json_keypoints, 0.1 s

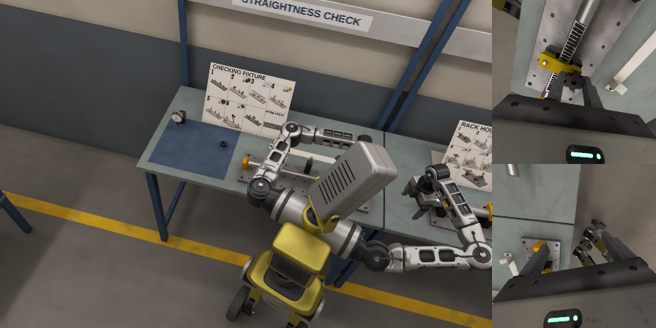R 370 -282 200, 0 0 -100, -80 -60 0, 100. L 444 -20 107, 0 0 -100, 85 53 0, 33. Base. Camera -634 -30 1348, 56 26 -79, 52 -85 8
{"right": {"points": [370.1, -282.5, 320.2, 417.6, -246.4, 200.1, 321.8, -318.2, 200.3]}, "left": {"points": [444.6, -20.7, 226.9, 466.9, -6.3, 107.0, 422.1, -34.1, 106.9]}, "base": [0.0, 0.0, 0.000]}

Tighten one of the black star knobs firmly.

{"right": {"points": [370.5, -282.6, 319.9, 418.0, -246.6, 199.8, 322.2, -318.3, 200.0]}, "left": {"points": [445.3, -20.3, 227.0, 469.8, -16.7, 107.1, 421.1, -23.0, 107.0]}, "base": [-0.1, 0.0, 0.000]}
